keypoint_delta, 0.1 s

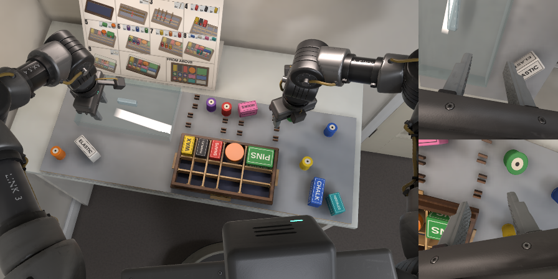R 207 1011 443, 0 100 0, 94 0 35, 51. L -317 981 468, 0 100 0, -17 0 -99, 44. Base. Camera 1113, -1 93 36, 100 1 0

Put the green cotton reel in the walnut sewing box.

R511500513501500511498500489 L500500500 B500500500
